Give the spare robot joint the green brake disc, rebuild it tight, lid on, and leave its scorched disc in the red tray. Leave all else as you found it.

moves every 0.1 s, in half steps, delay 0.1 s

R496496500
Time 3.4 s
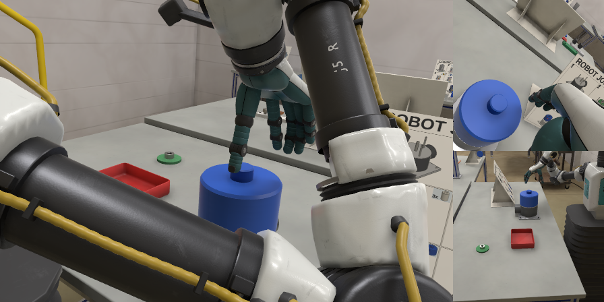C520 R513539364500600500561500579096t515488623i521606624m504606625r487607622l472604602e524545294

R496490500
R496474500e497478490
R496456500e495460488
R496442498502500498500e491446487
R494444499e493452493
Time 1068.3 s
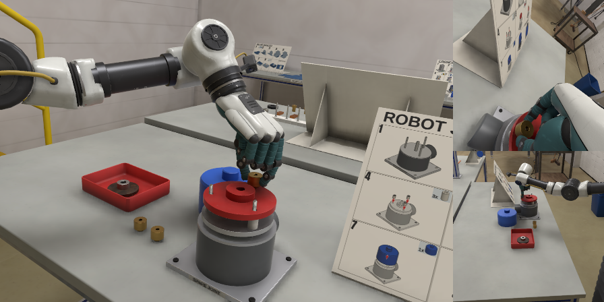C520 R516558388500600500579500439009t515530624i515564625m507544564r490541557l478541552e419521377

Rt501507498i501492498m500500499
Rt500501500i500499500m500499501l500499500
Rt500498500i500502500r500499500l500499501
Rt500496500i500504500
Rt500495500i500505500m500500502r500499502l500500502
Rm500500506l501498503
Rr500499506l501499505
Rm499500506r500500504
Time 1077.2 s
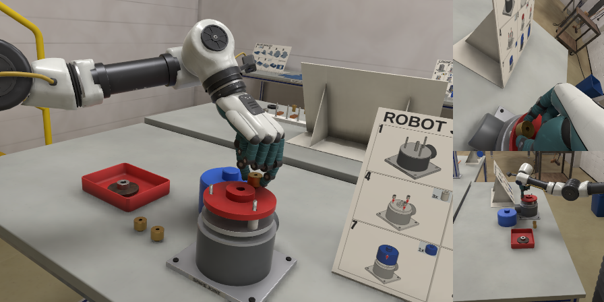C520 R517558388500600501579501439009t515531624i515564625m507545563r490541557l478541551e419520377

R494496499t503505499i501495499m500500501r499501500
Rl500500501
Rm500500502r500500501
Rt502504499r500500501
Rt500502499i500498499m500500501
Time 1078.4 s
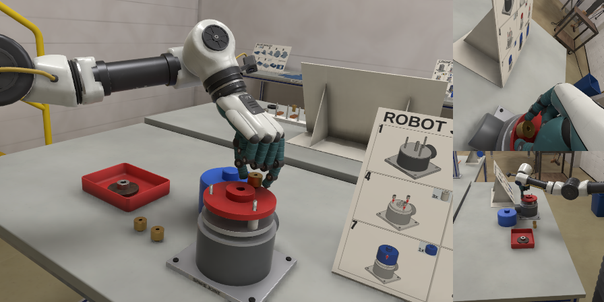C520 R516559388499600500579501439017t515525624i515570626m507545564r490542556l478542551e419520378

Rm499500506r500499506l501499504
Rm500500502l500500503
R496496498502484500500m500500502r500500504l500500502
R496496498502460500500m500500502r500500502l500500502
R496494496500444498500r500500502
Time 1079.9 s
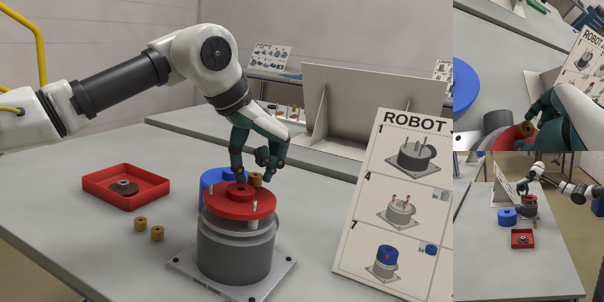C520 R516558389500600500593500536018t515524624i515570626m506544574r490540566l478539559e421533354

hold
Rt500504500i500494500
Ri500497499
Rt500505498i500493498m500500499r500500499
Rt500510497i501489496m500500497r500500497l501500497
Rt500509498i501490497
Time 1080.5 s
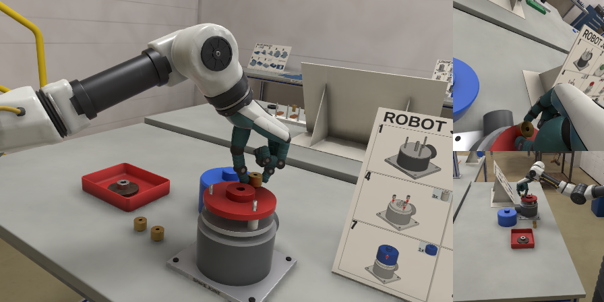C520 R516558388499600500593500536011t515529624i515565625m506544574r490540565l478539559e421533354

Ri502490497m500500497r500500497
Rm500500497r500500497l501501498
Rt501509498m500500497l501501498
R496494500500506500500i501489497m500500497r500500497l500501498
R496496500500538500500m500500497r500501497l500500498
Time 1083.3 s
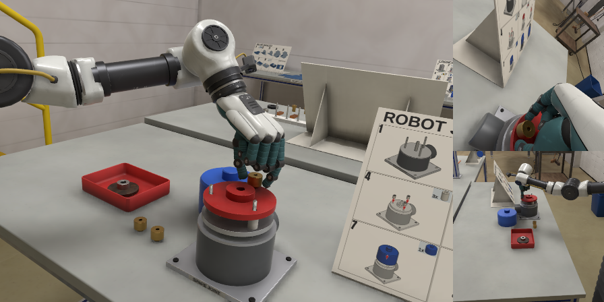C520 R517559388499600500581501442017t514524624i515570625m507542570r490541562l479539556e419520378

R494494497500436498500m500500502r500500502
R496494498500422500500m500501502r500500502l500500502
R496494498502408500500r500500502l500500502
R496496500502402500500
R496494500502408500500m499501501r500500501
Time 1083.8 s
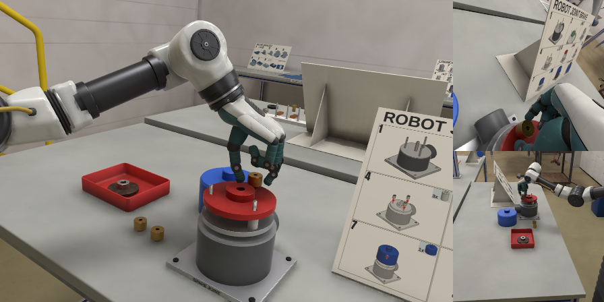C520 R516559388500600500600500503017t515524624i515570625m507543573r490541565l479539559e419534362

R496494500502442500500
Rm500501501
Rt500499501
hold
hold
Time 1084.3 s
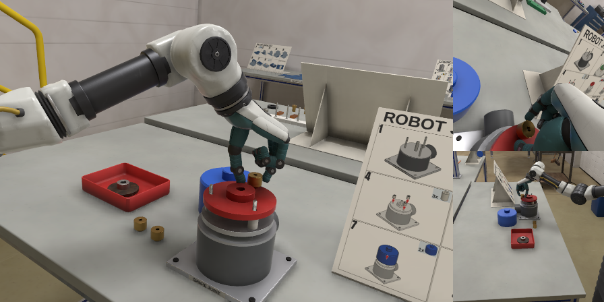C520 R516559389500600500593500536018t515523624i515570625m506544574r490540566l478539560e421534354

Rt500505500i500496500
Rt500506500
Rt500506500i500496500
Rt500501500i500499500
Rt501504499i501496499m500500499l500500499
Rt501509497i502491497m500500497r500500497l501500497
Rt501513496i502487496
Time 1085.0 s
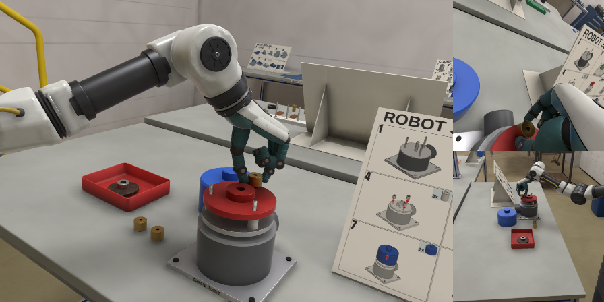C520 R516559389499600500593500536010t515530624i516566625m507544573r490540565l479539559e421534353

Rm500500497r500500497
Ri501487497m500500497r500500497l501500497
Rm500500497
Rm500500497r500500497
Rm500500497r500501497l500500498
R496494498500524500500
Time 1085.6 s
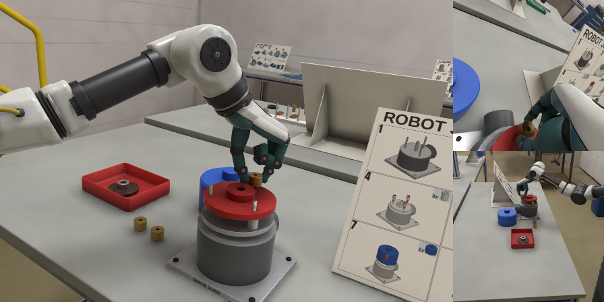C520 R516559389499600500593500536009t515531624i515565625m507544568r490540560l480539554e421534353

R498494500500560500500m500500497r500501497l500501498
R496494500500588500500
R496494500498598500500m500500497r500501498l500501499
R496494500498592500500
R496494498498578500500
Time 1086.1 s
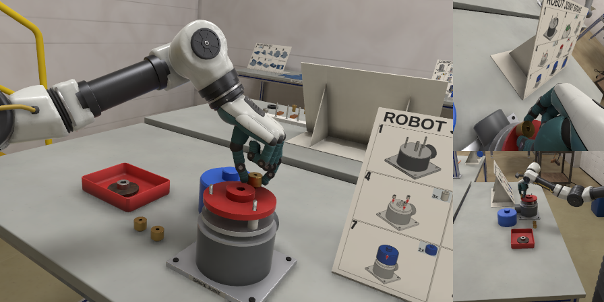C520 R516559388499600501597501478008t513531624i515564625m507544564r490542557l479540552e419533364

R496494498498566500500t504512497m500501499r500501499l500501499
R496494496498552500500
R494494499498530498500t504511497i501491497
Rt505509498i501492498l500501500
Rt505511497i501491497
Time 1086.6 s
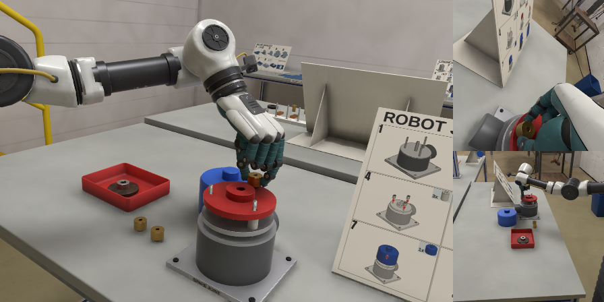C520 R517559388500600500579500439009t513531624i515564625m507545563r490543556l478541551e419520377

Rt505512497i502489497
hold
Rt504514496i501488496
Ri501488496
hold
hold
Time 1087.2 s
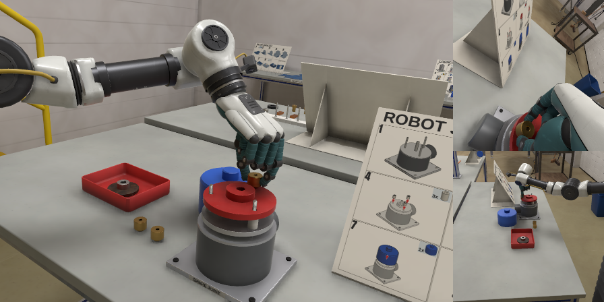C520 R517558388500600500579500439010t514530624i515564625m507545563r490543556l478542551e419520378

Rt503507498i501493498
Rt500501500i500499500
Rt500498500i500502500
Rt500496500i500504500
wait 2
Rt501497500m500499505r500500503l501498502
Ri500501500m500499506r500499504l500499503
Rm500500506r500498507l501498506
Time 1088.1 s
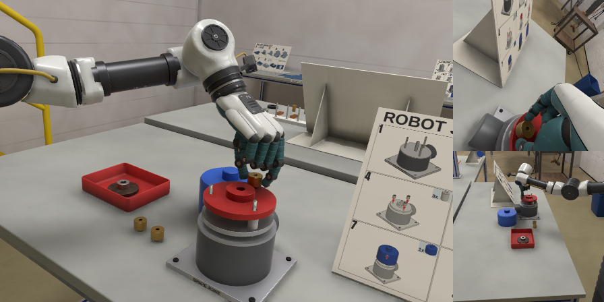C520 R516558388500600500579500439015t514526624i515568625m507545564r490543557l478542551e419520378

Ri500501500m500500506r500499504l500499503
R494496499502490500500t500499500m500500505r500501503
R494496499502468500500m500499504r500500502l500500502
R494496497500448500500m499500502
R496496496500434500500
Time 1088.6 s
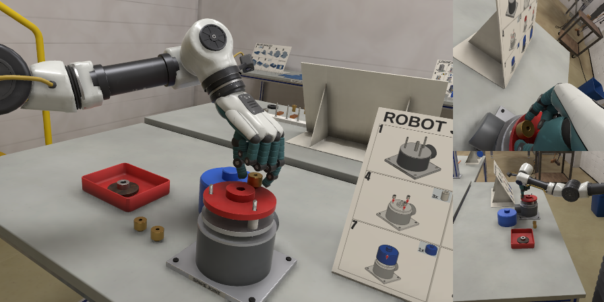C520 R516558388500600501584501446018t515524624i515570625m507544573r490542563l478540556e419524375

R496496496500420500500r500500502l500500502
R496496498500408500500m500500501r500500502
R496494498500400500500r500499501
R498494500502412500500l500499501
R498494500502446498500
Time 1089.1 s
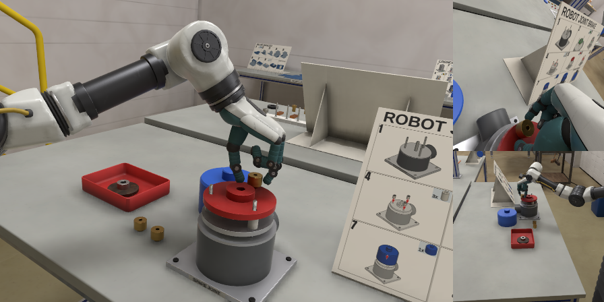C520 R516559388499600499599501513018t514524624i515570625m506543574r490541566l478540559e419535358

hold
hold
hold
hold
hold
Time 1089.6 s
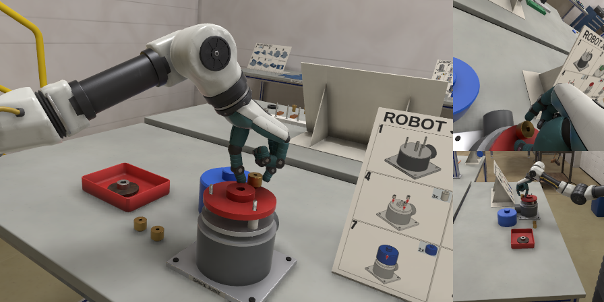C520 R516558389500600500593500536018t515524624i515570625m506543574r490540566l478539560e420534354

R498498498
hold
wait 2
Rt500503500i500497500
hold
Rt500503500
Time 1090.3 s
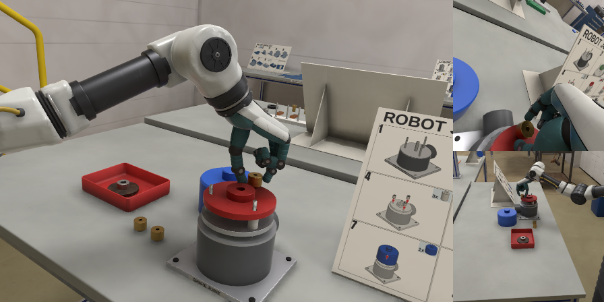C520 R516559388500600500593500536016t515525624i516569625m506543574r490540566l478539560e421534354

Rt500503500i500497500
Ri500497500
Rt500503500i500497500
Rt500501500
Rt500506498i500493498m500500498r500501498l501501498
Rt501511497i502488497m500500497r500500497
Rt501512497i502488496m500500497l501501497
Rt501512497i502488496m500500497r500500497
Rt500513497m500500497r500500497l500500498
Rm500500497r500500497l500500498
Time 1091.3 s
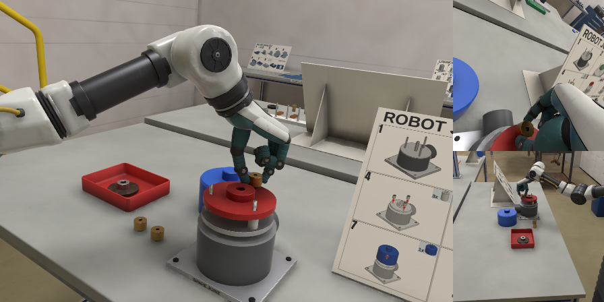C520 R516559388500600500593500536009t516530624i516564625m506544571r490540563l479540557e421534354

Rm500500497r500500497l500500498
R496494498500510500500
R496494498500544502500i502487497m500500497r500501497l500501498
R496494498500580500500
R496494500500596500500t502511497m500500497l500501498
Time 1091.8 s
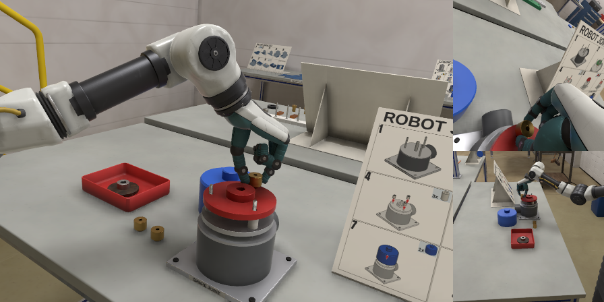C520 R516559388499600500597501525008t515531624i516564625m506544567r490540559l479540554e420534356

R496494500500596498500
R496494498498582500500t505512497i501488496m500501498r499501499l500501498
R496496498498570500500
R496496498498560500500
R496494498498540498500t506513496r500502499
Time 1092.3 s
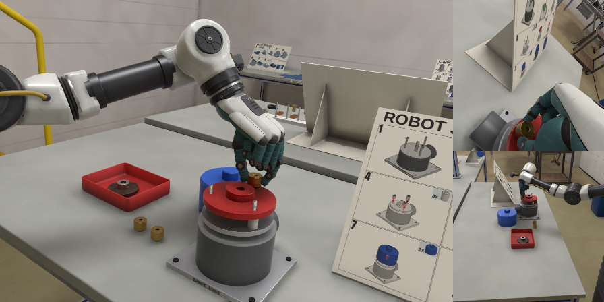C520 R517559388499600501588501453009t512530624i516563625m506544563r490542556l478542551e419527373

hold
hold
Rt508513496i501490497
hold
hold
Rt507511497i501492497
